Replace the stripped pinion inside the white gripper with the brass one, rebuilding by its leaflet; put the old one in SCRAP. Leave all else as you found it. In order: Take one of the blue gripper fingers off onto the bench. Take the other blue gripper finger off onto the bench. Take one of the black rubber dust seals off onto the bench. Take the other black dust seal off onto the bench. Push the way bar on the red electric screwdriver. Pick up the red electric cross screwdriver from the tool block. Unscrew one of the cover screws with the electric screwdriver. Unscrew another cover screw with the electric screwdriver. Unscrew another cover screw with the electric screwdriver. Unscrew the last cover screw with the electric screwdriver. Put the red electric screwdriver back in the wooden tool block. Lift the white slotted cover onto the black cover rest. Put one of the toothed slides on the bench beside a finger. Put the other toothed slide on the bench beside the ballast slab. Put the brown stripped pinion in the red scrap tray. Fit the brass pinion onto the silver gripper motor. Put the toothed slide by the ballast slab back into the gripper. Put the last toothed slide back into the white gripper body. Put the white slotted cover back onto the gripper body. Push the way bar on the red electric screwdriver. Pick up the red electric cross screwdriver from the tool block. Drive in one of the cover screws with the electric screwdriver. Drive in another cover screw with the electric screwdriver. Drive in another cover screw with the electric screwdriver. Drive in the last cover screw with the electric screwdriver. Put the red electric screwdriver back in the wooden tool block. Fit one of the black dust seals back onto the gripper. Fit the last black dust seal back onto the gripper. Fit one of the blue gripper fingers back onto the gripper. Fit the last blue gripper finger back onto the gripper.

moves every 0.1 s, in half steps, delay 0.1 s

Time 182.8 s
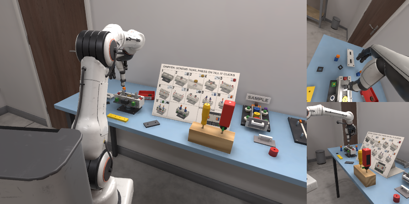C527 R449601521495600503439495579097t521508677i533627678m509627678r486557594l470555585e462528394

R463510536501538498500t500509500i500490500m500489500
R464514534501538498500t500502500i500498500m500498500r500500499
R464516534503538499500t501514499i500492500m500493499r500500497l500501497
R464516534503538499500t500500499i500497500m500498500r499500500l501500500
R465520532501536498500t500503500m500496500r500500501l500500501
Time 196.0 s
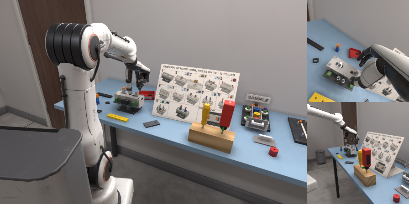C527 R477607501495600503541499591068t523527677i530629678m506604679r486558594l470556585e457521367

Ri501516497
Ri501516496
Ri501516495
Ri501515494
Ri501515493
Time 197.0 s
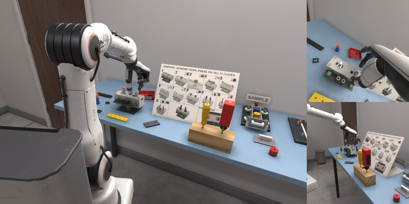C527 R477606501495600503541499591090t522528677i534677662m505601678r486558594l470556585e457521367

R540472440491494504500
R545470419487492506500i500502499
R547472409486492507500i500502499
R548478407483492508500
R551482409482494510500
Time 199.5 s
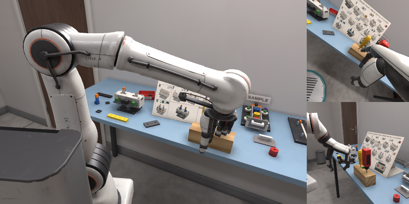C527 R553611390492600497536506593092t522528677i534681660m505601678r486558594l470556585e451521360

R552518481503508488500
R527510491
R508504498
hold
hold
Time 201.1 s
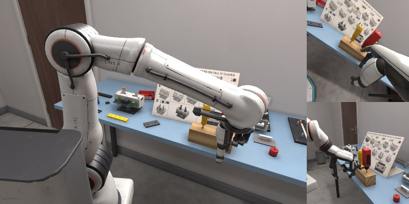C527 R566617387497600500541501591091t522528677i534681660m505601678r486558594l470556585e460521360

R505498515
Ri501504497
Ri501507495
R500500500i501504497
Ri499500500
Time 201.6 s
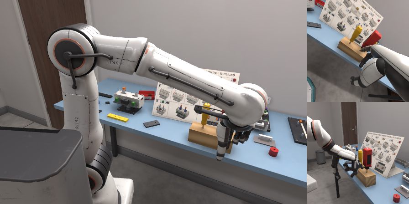C527 R567616389497600500541501591092t522528677i534683659m505601678r486558594l470556585e462521360

R498498499t499496500i499468517m504508500
R494494491i499453519
R496490483i500455515
R520478484i500475504
R546466491i500486501
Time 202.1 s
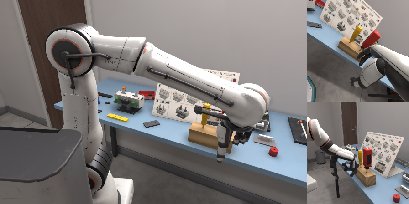C527 R567615387497600500541501591076t522525677i534635678m509609678r486558594l470556585e461521360

R562466497499502502500i500487500
R567472500i500487500
R570476502498502499500i500488500
R570478502t500498499i500494500
R571480505t500506499i500499500m500496499r500500499l501500499
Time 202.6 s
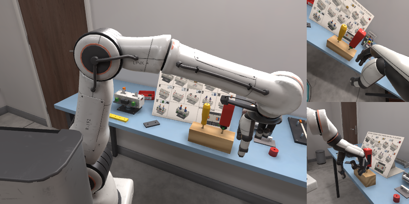C527 R585607386496600499542502591066t522524677i534615678m509609678r486558594l470556585e475523359

R570480509t499500500i500498500m499500500r500499500l501500500
R566478519501502498500t500500501i500495500m500501500
R564476527499502497500t500497500r500500501l500500501
R547478542
R525478557499502497500
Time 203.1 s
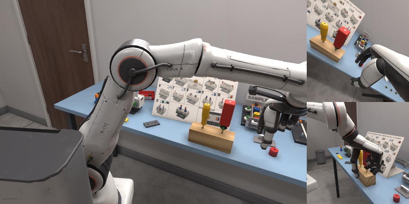C527 R604601390496600499543503590064t521524677i534610678m509609678r486557594l470555585e493529360

R498480565i500499500
R474484567
R457488563501502498500
R448490559
R446494555
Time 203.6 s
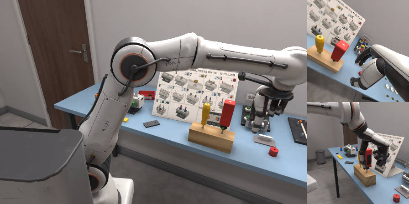C527 R598597409496600498544503590064t521524676i533609678m509609678r486557594l470556585e489527364

R443496552500500500500
R442498550500502500500
R441498548
R445502541
R455506533500500500500
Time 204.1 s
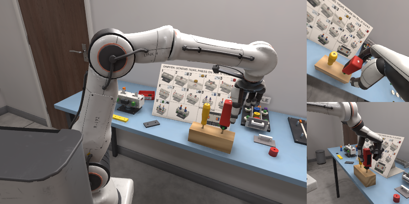C527 R585597421497600498545504589064t521524676i534609678m509609678r486557594l470556585e478524365

R475506517
hold
R498498499
hold
hold
hold
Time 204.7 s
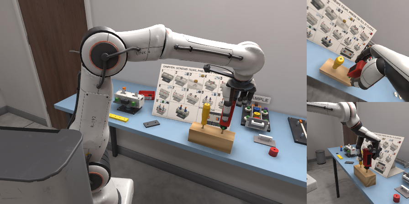C527 R580598425497600498545504589064t521524676i534609678m509609678r486557594l470556585e474523365

hold
R498498499
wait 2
R501498498
R501498498502498501500
R501498498
R500498500500498500500
hold
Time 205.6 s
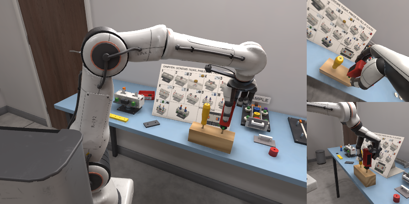C527 R581598424496600498544503590064t521524676i534609678m509609678r486557594l470556585e475523365

hold
Rt500502500i500497500m500498500
Rt500505500i500495500m500495500
Ri500495500
Rt500504500i500495500m500496500
Rt500503500i500495500m500496500
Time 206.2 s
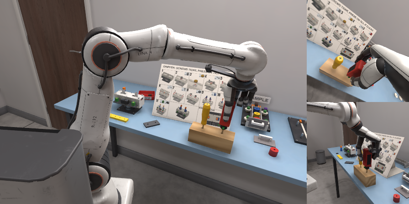C527 R581598424496600498544503590055t521528676i533604678m509604678r486557594l470556585e475523365

Rt500503500i500495500m500496500
Rt500503500i500495500m500496500
Rt500504500i500495500m500496500
Ri500495500m500496500
Rt500504500i500495500m500496500
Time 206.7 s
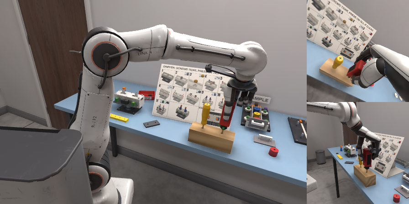C527 R581598424496600498544503590044t522532676i533596678m509599678r486557594l470556585e475523365

Rt500504500i500499500m500496500
Rt500499500m500496500
Rt500501500i500499500m500501500
Rt501514497i499491498m500495498r500500498l500500498
Rt502530492i498485496m499489495r500500496l501500496
Rt503539487i497480493m499483493r500500496
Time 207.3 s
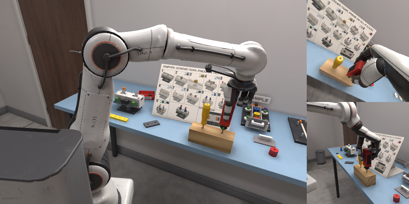C527 R581598424496600498544503590039t522534677i534594678m509595678r486557594l470556585e475523365

Rr500500496l501501496
Rt504537488i498480494m499483494r500500496l501501496
Rr500500496
Rr500501496l500501497
Rr499501496l500501497
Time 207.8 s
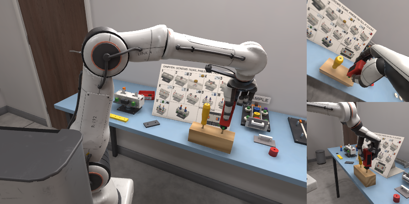C527 R581598424496600498544503590036t521536676i534593678m509594677r486557587l471557578e475523365

R498496499
R495482497502500497500r499501496l500501497
R489464495503500495500
R489448495502500494500
R492438497500500496500r500502498l500501498
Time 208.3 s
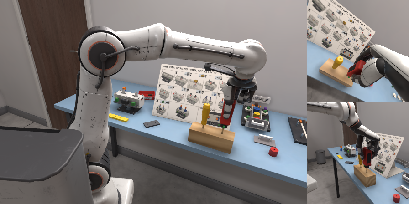C527 R580595424498600499544501590036t521536676i534593678m509594677r486558581l469558574e472523364

R494426498
R496418502
R490426520
R479440541
R463454564
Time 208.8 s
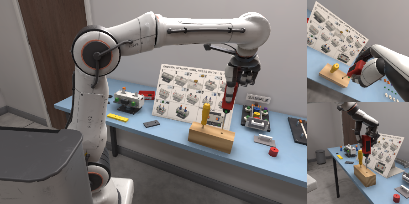C527 R578575426500600500544500590036t521536676i534593678m509594677r486560580l469559572e470522364

R453462581500498500500
R447472587
R442478587
R437482583
R434486581
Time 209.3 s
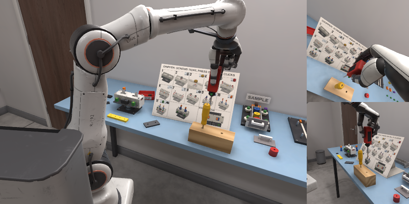C527 R567567447500600499544501590036t521536676i534593678m509594677r486560580l469559572e468522367

R429488578
R426490574503498502500
R420490570
R417494566
R412494563
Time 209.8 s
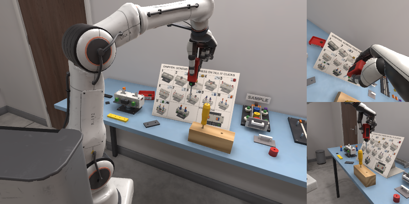C527 R548565468500600499543501590036t521536676i534593678m509594677r486560580l469559572e464522368

R414496557
R410498552
R403500547502498501500
R405500541
R403502537502498501500
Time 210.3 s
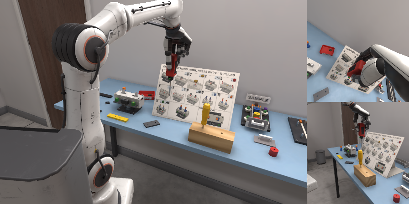C527 R523565484500600499543501590036t521536676i534593678m509594677r486560580l469559572e460521367

R400504531
R397506527
R399508524
R404512520
R421516511501498503500
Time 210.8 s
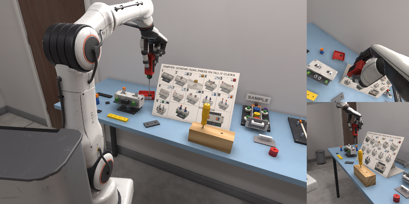C527 R493568494501600500542500591036t521536676i534593678m509594677r486560580l469559572e457521363

R446516506
R473510502
hold
hold
hold
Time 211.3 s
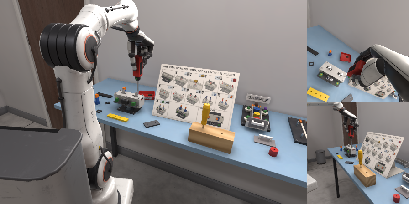C527 R483571496500600500542500591036t521536676i534593678m509594677r486560580l469559572e457521363

hold
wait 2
R502496497
Rt505537488i497479494r499501499
R502498497
hold
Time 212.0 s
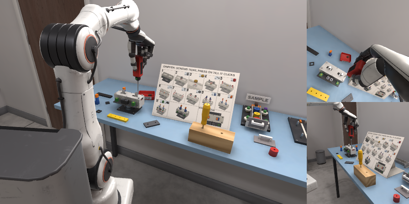C527 R483571495500600500542500591036t521536676i534593678m509594677r486560580l469559572e456521362

hold
R494498498500502500500
R487502499500504500500
R482504503
R481502507
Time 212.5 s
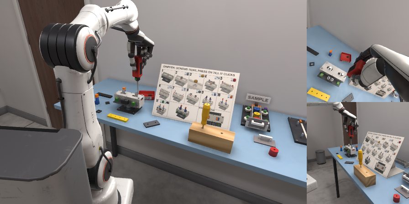C527 R482572495500600500543500590036t522536676i534592678m509593677r485561579l469559572e456521362

R486500507
R493498507
R500498504
R502496504
R504496500502500501500
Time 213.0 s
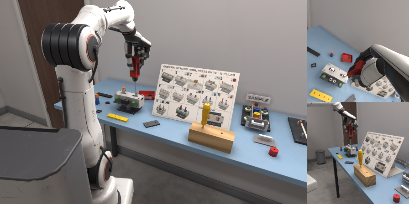C527 R479573498500600500543500590036t522536676i534592678m509593677r485561579l469559572e457521364

R504496498
R504496493
R505496489
R509496489
R513496494
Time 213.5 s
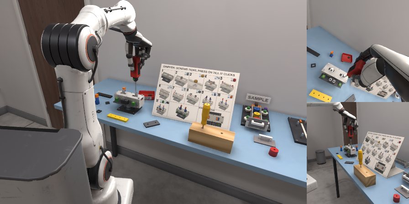C527 R480573497499600500543500590036t522536676i534592678m509593677r485561579l469559572e456521363

R512496500
R507496507
R500498507
R495498504
R493496503
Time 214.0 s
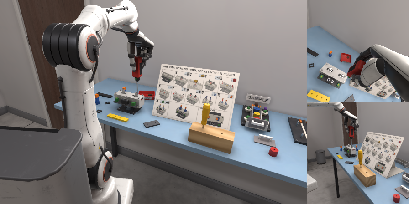C527 R482573498499600500543500590036t522536676i534592678m509593677r485561579l469559572e457521364

R493496503
R493496503
R494496501
R497496501i496479492m500484494r500501500
hold
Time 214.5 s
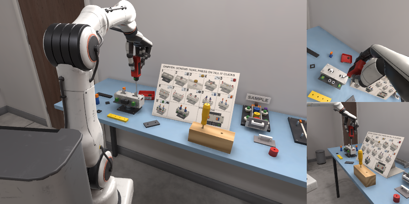C527 R480573499500600500543500590036t522536676i534592679m509593677r485561579l469559572e457521365

R505496492
R511494486
R516490482500498500500
R517488480500496500500
R510490485
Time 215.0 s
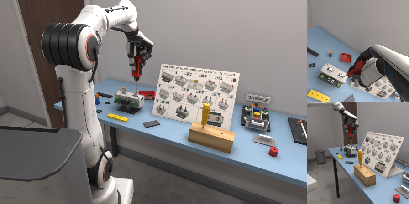C527 R482572497500600500543500590036t522536676i533592678m509593677r485561579l469559572e457521364

hold
hold
R500498500498500499500
hold
hold
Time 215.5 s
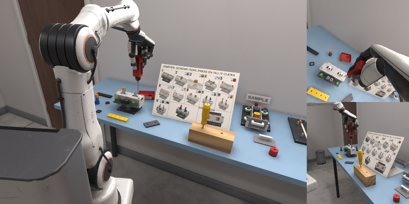C527 R483571495500600500542500591036t522536676i533592678m509593677r485561579l469559572e456521362

R522498521500502500500
R540500542
R532504532
R511504509
R499502497
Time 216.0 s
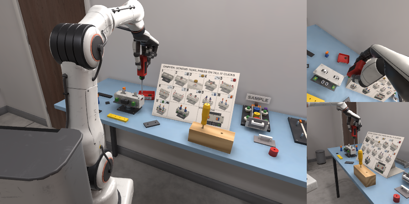C527 R489572501500600499542501591036t522536676i533592678m509593677r485561579l469559572e458522370

R499502497
R499504497
R499508497
R499512497
R501516498
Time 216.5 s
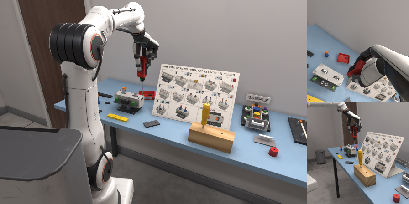C527 R489574501500600500542500591036t522536676i533592678m509593677r485561579l469559572e458522369

R501518498
hold
hold
Rt503538488i498480494
hold
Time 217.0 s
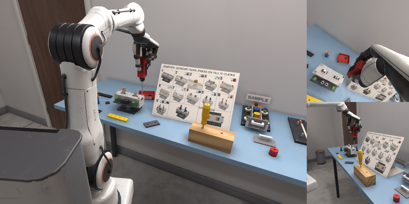C527 R489575501500600500542500591036t522536676i532592678m509593677r485561579l469559572e458521369

hold
hold
hold
R500516500
hold
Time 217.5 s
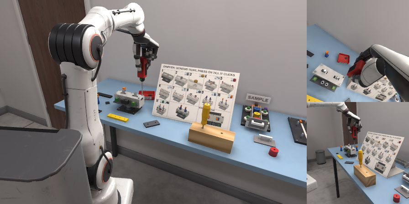C527 R489575501500600500542500591036t521536676i533592678m510593677r485561579l469559572e458522369

R501516498
hold
hold
hold
hold
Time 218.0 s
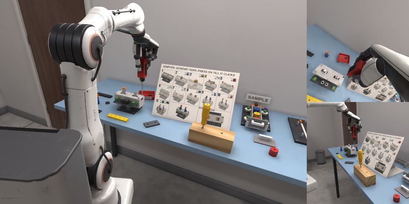C527 R489575501500600500542500591036t521536676i533592678m510593677r485561579l469559572e458522369

hold
hold
hold
hold
hold
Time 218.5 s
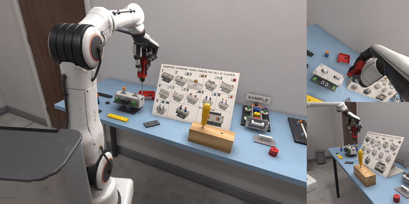C527 R489575501500600500542500591036t521536676i533592678m510593677r485561579l469559572e458522369

R501514498
hold
hold
R500514500
hold
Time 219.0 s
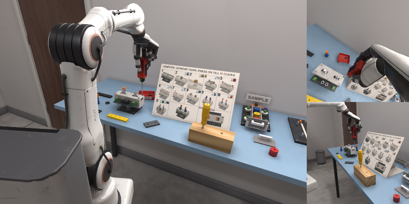C527 R489575501500600500542500591036t521536676i533592678m510593677r485561579l469559572e458522369

hold
R501514498
hold
hold
hold
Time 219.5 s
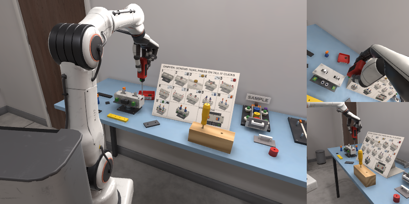C527 R489575501500600500542500591036t521536676i533592678m510593677r485561579l469559572e458522369

hold
hold
hold
Rt509537488m498483494
hold
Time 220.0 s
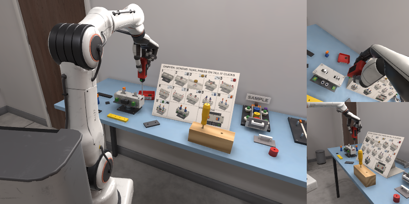C527 R489576501500600500542500591035t516536676i533591678m510595677r485561579l469559572e458522369

Rt513538488m498482493
hold
Rt516538488i498483494m498481493
Rt518538488i498484494
R504508498497494501500t519539488
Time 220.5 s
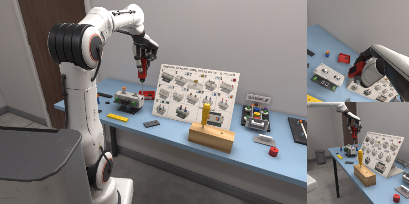C527 R488576501500600500540500592035t512536676i534589677m510596677r485561579l469559572e458521368

R504502498498478499500
R503500499500470500500t519539487
R501498498500468500500
R501498498500468500500
R501498498500466500500t510539487i497480494m499484494
